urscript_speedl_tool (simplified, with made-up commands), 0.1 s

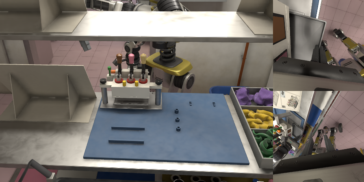R -276 581 1336, 36 88 -30, -56 46 68, 36. L -27 718 1181, 0 100 0, 7 0 100, 2. Base. Camera 1637, -1 54 84, 100 2 0

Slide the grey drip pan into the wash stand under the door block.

right: speedl(in_tool([0.000, 0.000, 0.000, 0.00, 0.00, 0.00]), a=5)
right: rq_move(172)
left: speedl(in_tool([0.001, 0.000, 0.011, 0.00, 0.00, 0.00]), a=5)
left: rq_move(218)
set_base([0.000, 0.000, 0.00])
